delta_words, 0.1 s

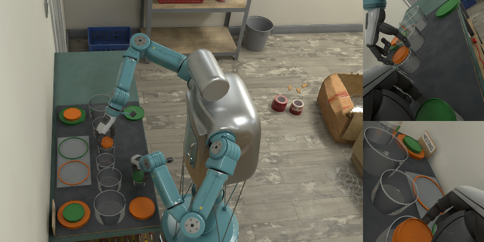R -208 1439 1327, -1 100 -1, -62 -1 -78, 42, tips 15 6 124, 15 82 125, 6 45 63. L -43 1442 1154, -1 100 0, 66 1 -75, 41, tips 16 -6 125, 16 -79 126, 6 -45 63. Base. Camera 1515, 7 69 72, 100 -10 0

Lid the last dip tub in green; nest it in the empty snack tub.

R up 5 open 1t500499500i500502500m500500500 L down 6 tipaway 0 close 15t502472497i502526494m500500500 B500500500
